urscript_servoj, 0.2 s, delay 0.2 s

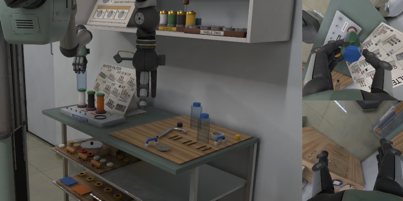R joints 116 53 -126 116 -70 8 59, 467 -300 363, 0 0 -100, 0 100 0, 126, tips 0 -75 145, 23 74 147, 0 74 147, -23 74 147. L joints -10 38 87 67 42 -108 131, 9 817 262, 1 2 -100, 21 98 2, 54, tips 0 34 145, 23 -29 146, 0 -37 147, -23 -29 146. Torso joints 944. Base. Camera 535 -1371 614, -4 97 -23, 100 5 2
servoj([2.0303, 0.9279, -2.2060, 2.0185, -1.2256, 0.1333, 1.0277]) # right
rq_move(0) # right
set_thumb([0.000, -0.075, 0.145]) # right
set_index([0.023, 0.074, 0.147]) # right
set_middle([0.000, 0.074, 0.147]) # right
set_ring([-0.023, 0.074, 0.147]) # right
servoj([-0.1671, 0.6667, 1.5153, 1.1736, 0.7300, -1.8921, 2.2789]) # left
rq_move(147) # left
set_thumb([0.000, 0.034, 0.145]) # left
set_index([0.023, -0.029, 0.146]) # left
set_middle([0.000, -0.037, 0.147]) # left
set_ring([-0.023, -0.029, 0.146]) # left
set_torso([0.944])
set_base([0.000, 0.000, 0.0000])

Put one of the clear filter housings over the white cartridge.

servoj([-0.1077, 0.6526, 1.5382, 1.0993, 0.7224, -1.7813, 2.2518]) # left
rq_move(176) # left
set_thumb([0.000, 0.020, 0.141]) # left
set_index([0.023, -0.024, 0.145]) # left
set_middle([0.000, -0.021, 0.144]) # left
set_ring([-0.023, -0.026, 0.145]) # left
